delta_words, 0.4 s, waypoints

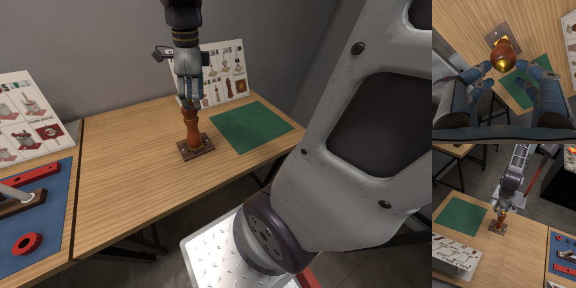R -70 253 401, -1 100 0, 5 0 100, 40, tips 18 -28 147, 18 28 147, -18 28 147, -18 -27 146. Camera 483, 0 76 65, 100 0 0

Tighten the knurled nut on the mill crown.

R left 3 away 11 ccw 37 close 1t500500500i500500500m500500500r500500500
